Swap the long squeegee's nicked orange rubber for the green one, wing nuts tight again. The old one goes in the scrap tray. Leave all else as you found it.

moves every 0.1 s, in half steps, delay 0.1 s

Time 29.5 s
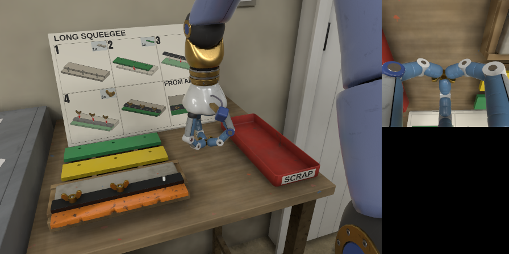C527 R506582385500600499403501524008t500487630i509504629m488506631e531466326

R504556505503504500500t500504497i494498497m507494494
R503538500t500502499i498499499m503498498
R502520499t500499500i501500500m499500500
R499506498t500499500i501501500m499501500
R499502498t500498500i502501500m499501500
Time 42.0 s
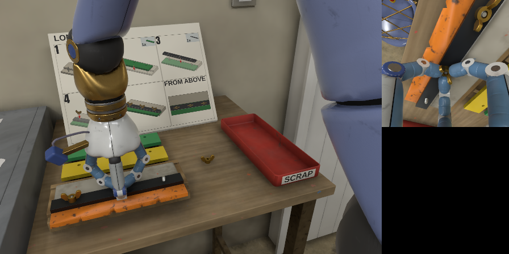C527 R467580349500600500455500589010t500487631i512508632m490504631e510460310

R500500500499382498500e524506525
R500500500499382498500
R500500500500382500500
R500500500500384500500
R498500501500384500500
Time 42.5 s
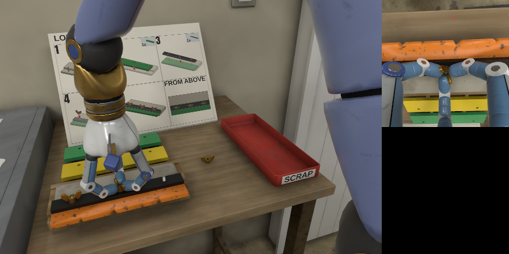C527 R466580349500600500401500515009t500487631i512508632m490504631e514461315

R498500501500384500500
R498500501500382500500
R499500498500382500500
R499500498500384500500
R499500498500384500500
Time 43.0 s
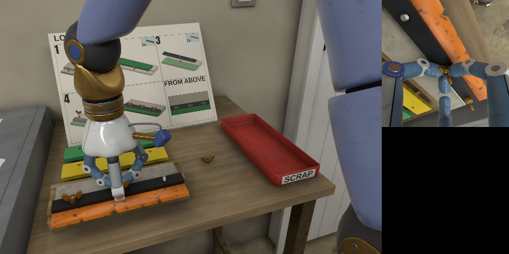C527 R465580349500600500439500421009t500487631i512508632m490504631e520463321

R500500500500384500500e528518531
R500500500500390500500t500502499i494494495m505500497
R500500500500424500500t500501500i498498499m502500499
R500500503500458500500t500499500i501500500m499500500
R500500503t500498500m499501500
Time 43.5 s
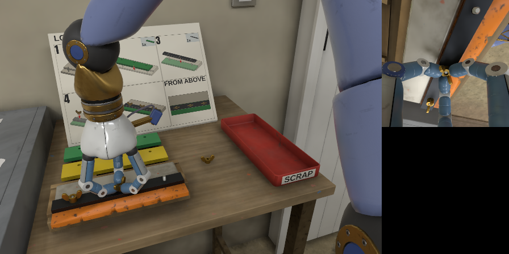C527 R466579348501600500521500402010t500487631i512508632m490504631e526467327

R501500502501504502500t500497500i502500500m498501500
R500500500501546502500t500497500i502500500m498501500
R500500500498590501500t500494500i505502499m493504500
R498500501498612501500t500489502i510505500m488508501
R501500502500616500500t500487502
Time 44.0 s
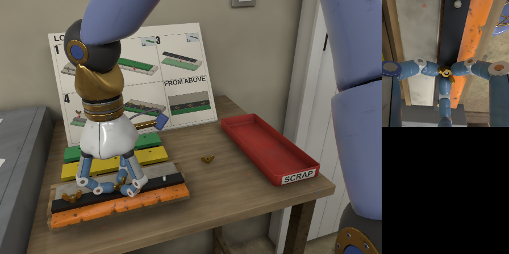C527 R465580349500600500482500402019t500481631i516510632m486507631e524466325

R503500500500616500500t500488502
R503498500500618500500t500497500
R501498502500616500500t500501500i501500500
R501498502500616500500t500503499m500501500
R500500500500616500500t500502500
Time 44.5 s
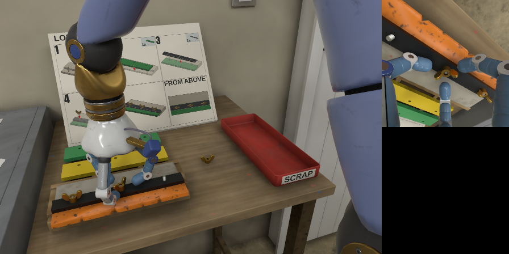C527 R466580349500600500405500467040t500471633i524514633m476513632e518462318

R502500499500616500500
R503498500500616500500
R503498500500616500500
R500500500500616500500
R502500499500616500500
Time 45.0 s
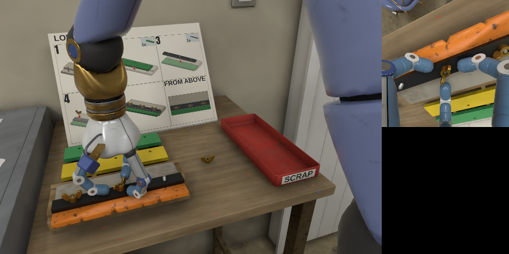C527 R466579349500600500425500566039t500473633i524514633m477514632e512460312

R502500499500616500500
R502500499500616500500
R500500500500616500500e486498488
R500500500500616500500
R502500499500616500500
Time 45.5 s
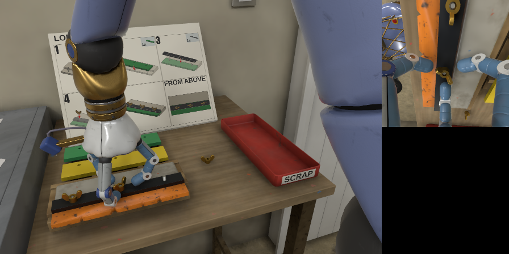C527 R467579349500600500520500598039t500473633i524514633m477514632e507460308

R500500497500616500500
R500500497500614500500
R502500499500616500500
R502500499502616499500
R502500499502616499500
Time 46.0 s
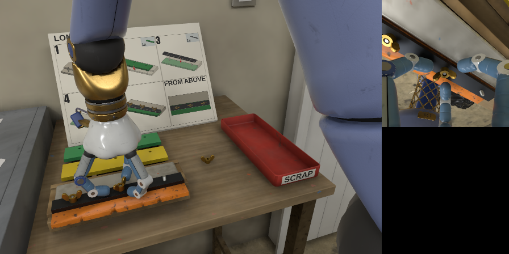C527 R467580348500600500598500521039t500473633i524514633m477514632e502460303

R500500497500616500500
R499500498500610500500t500503500i497499500m502499500
R500500500500578500500t500508500i492496500m507496500
R500498500500542500500t500512500i489494500m510494500
Rt500511500i489494500m510494500
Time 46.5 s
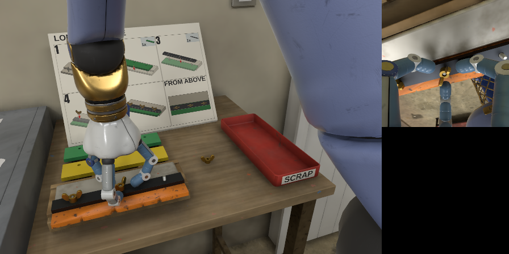C527 R467580348500600500585500447030t500477633i520512633m480512633e498461299

Rt500509500i495497500m504497500
R500500500502500499500t500501500i495497500m502499500
Rt500498498i498498497m503498497
Rt500500496i495497495m506495495
R500500500500492500500t500504495i493496493m509494493
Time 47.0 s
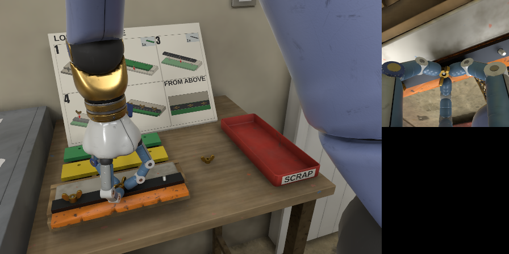C527 R467580348500600501583500444014t500484632i511506632m487509632e497460298

R501500502500452500500t500503498i495497497m505496497
R501498502500410500500t500503499i497498499m502498499
R501498502498388501500t500503499i497497499m502498500
R498498501498384501500t500505498i497495498m503499499
R498500501500384500500i497494497m504498499
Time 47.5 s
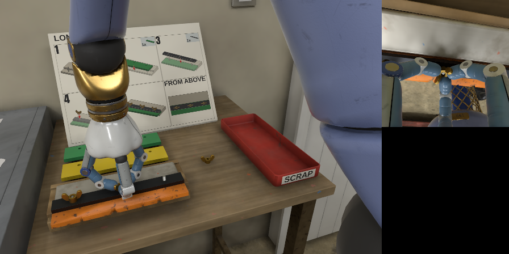C527 R468580348500600500599500515009t500484631i508507631m490505630e501460302

R497500502500384500500t500506497i497493496m504498498
R497500502500384500500t500507497i495492496m505497498e522500523
R497500502500382500500
R498500501500384500500i496491496
R497502500500384500500m505497497
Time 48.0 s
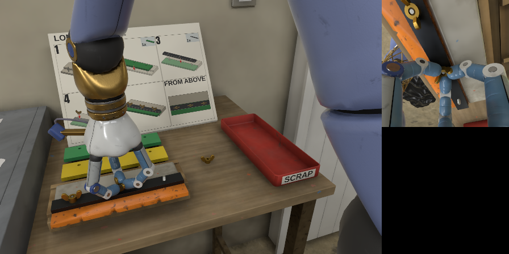C527 R467579349500600500536500593008t500485632i508507631m491506631e506460307

R497502500498384501500
R497500500497384500500
R498500497499384498500i496490495
R498500497500384500500
R499502496500384500500
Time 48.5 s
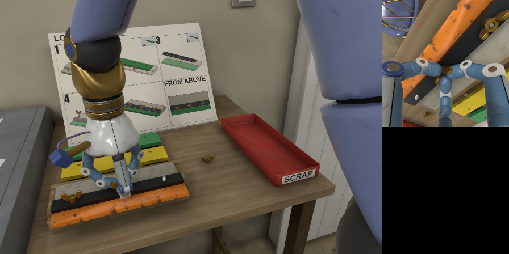C527 R466579349500600500437500578008t500485632i508507632m491506631e511460312

R500502497500382500500
R500502497500384500500
R500502497498384501500
R502502496499384498500i497489495m504498498
R503502498500384500500e526510528
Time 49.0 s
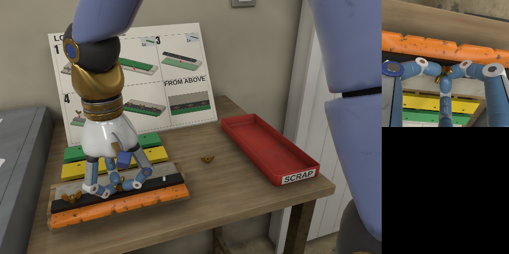C527 R465579348500600500401500483008t500485632i508507631m491506631e516461316

R503502498500384500500
R504502499500382500500
R504502499499384498500
R504502499499384498500
R503502500500382500500
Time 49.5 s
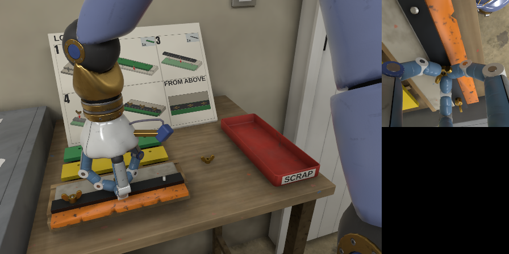C527 R466579348501600500456500410008t500485632i508506632m491506631e521463322

R504504502500390500500t500505496i497492496m502498498
R504504502500424500500t500502499i499497499m501499500
R502504503500460500500t500499500i501500500m499500500
R501502502500484500500i501500500m499501500
R500502503500504500500t500498500i503500500m498501500
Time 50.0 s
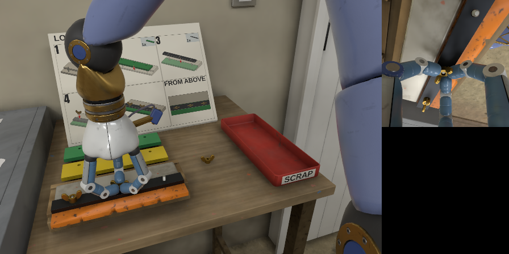C527 R466579347500600501524501403010t500484632i508508631m491506631e527466327

R500502503500548500500t500497500i503500500m498502500
R500502503500590500500t500494500i508503501m493504500
R498500501500612500500t500489501i515506501m486507501
R498500501500616500500i515506501m484508501
R498498501500618500500t500495500i509504501m485506501
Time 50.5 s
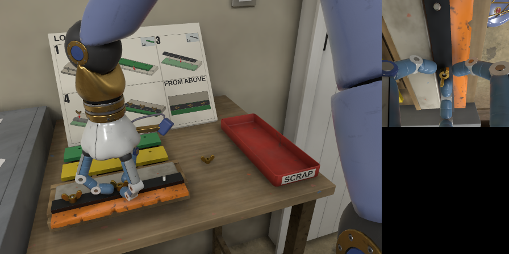C527 R466580348500600501462501407029t500475633i518511632m482512632e523464323

R498498501500618500500m494502500
R500498500500616500500m501499500
R500500500500614500500m504498500
R500500500500616500500
R500500503500616500500
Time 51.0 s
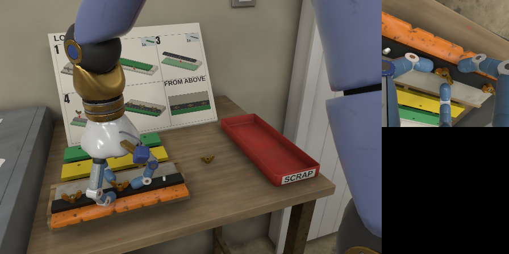C527 R466580349501600500400501499040t500472633i524514633m476514632e515461315

R500500503500616500500e485498486
R500500500500614500500
R500500500500616500500
R498500501500616500500
R500498503500616500500
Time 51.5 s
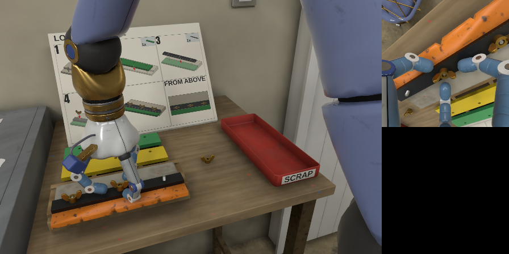C527 R466580349500600500440501580039t500473633i524514633m476514632e511461312

R500498500500616500500
R500498500500616500500
R500500500502616499500
R501500502502616499500
R503500500500616500500
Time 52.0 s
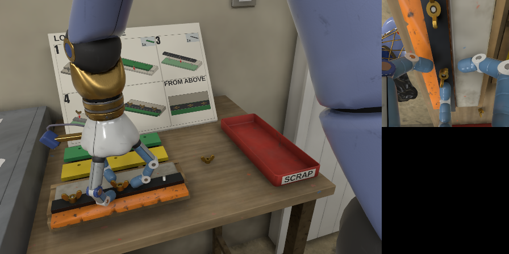C527 R466579349500600500550500587039t500473633i524514633m476514632e505460306

R503500500500616500500
R502500499500616500500
R500500500502616499500
R501500502502614499500
R503500500500614500500
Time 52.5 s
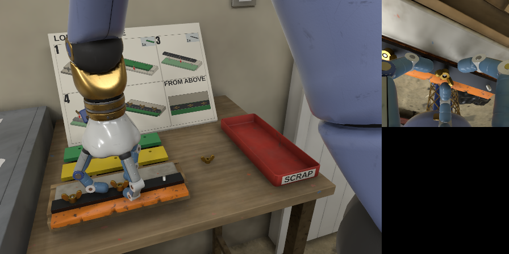C527 R467580349500600500599500510039t500473633i524514633m476514632e501460303

R503500500500610500500t500502500i497498500m502499500
R502500499500578500500t500508500i493495500m507496500
R500500500502540499500t500511500i489494500m510494500e498500497
R501500502502514499500t500511500i489494500m510494500
Rt500509500i495497500
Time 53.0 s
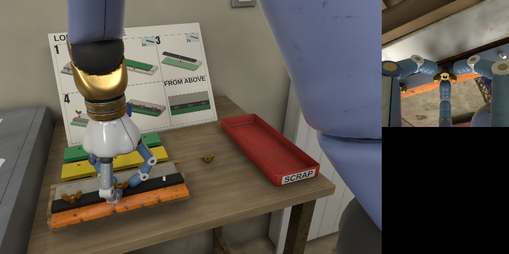C527 R467580349500600500583500444023t500481633i517510633m483510633e497461299

Rt500501500i495497500m505498500
Rt500502500m500500499
R500498500500492500500t500499499i498499498m502499498
R500498500500454500500t500502498i496498496m505497496
R499500498500410500500t500503497i494497495m508496495
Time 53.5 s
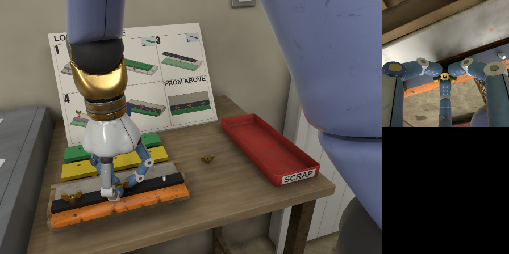C527 R467579349500600501589500455012t500486632i511506632m486508632e498461300

R499500498498386501500
R499498498498384501500t500504497m508496495
R499498498500384500500t500504497i494497496m508495495
R497498500500384500500t500505497i493496495m509494494
R497500500500384500500t500506496i492496494m510494493
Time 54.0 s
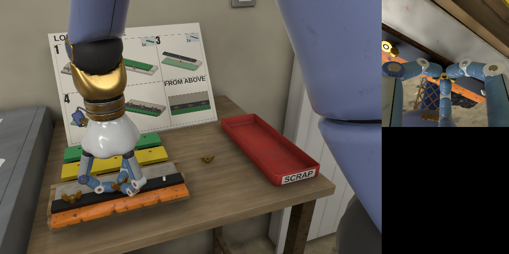C527 R467580349500600500589500546010t500486631i509505631m488507632e502460304

R498500497500384500500t500507495i491496493m512493491
R498500497500382500500t500507496
R500498497498382501500t500506496
R500498497498384501500
R500498497500384500500
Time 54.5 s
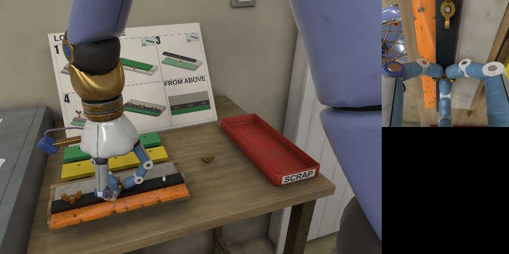C527 R466580349500600500504500600009t500487631i509504630m488507632e507460308

R502498499500384500500
R502498499500382500500
R503498500498382501500
R503498500498382501500e526504525
R503498500500382500500
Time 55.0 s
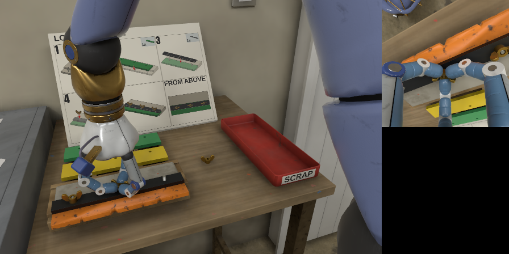C527 R466580348500600500415500552009t500487631i509504630m488507632e512460312

R503498500500384500500
R503498500499384498500
R501500502499384498500
R502502503500382500500
R502500503500390500500
